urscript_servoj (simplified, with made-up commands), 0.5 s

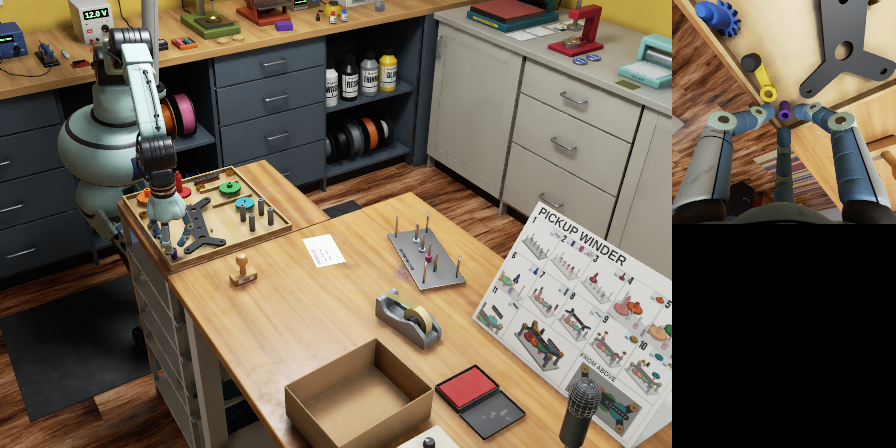R joints 38 51 62 7 60 -43, 488 -399 849, 0 0 -100, 100 3 0, 26, tips 0 -21 146, 18 10 147, -18 11 147. Torso joints 233. Base. Camera 1487 -1382 1824, -40 73 -56, 87 49 1
servoj([0.6638, 0.8864, 1.0768, 0.1195, 1.0472, -0.7501])
rq_move(209)
set_thumb([0.000, -0.021, 0.146])
set_index([0.018, 0.010, 0.147])
set_middle([-0.018, 0.011, 0.147])
set_torso([0.233])
set_base([0.000, 0.000, 0.0000])

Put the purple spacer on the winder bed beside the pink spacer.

servoj([0.6613, 0.9017, 1.0865, 0.1209, 1.0210, -0.7510])
rq_move(212)
set_thumb([0.000, -0.019, 0.146])
set_index([0.015, 0.009, 0.147])
set_middle([-0.016, 0.009, 0.147])
